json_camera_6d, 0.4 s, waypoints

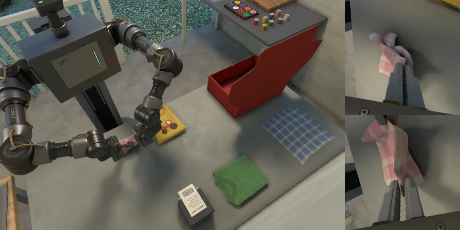R -261 165 1022, 4 11 99, 47 88 -12, 8. L -174 123 1047, -39 32 87, 47 88 -12, 3. Base. Camera 1777, -5 -57 -82
{"right": {"position": [-0.261, 0.165, 1.022], "rotation": [0.882, -0.470, 0.013, 0.468, 0.876, -0.118], "gripper": 0.008}, "left": {"position": [-0.174, 0.123, 1.047], "rotation": [0.797, -0.358, 0.487, 0.465, 0.878, -0.116], "gripper": 0.003}, "base": [0.000, 0.000, 0.000]}

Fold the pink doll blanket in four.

{"right": {"position": [-0.243, 0.208, 1.032], "rotation": [0.888, -0.460, 0.009, 0.458, 0.884, -0.093], "gripper": 0.005}, "left": {"position": [-0.156, 0.166, 1.056], "rotation": [0.794, -0.367, 0.484, 0.461, 0.883, -0.087], "gripper": 0.000}, "base": [0.000, 0.000, 0.001]}
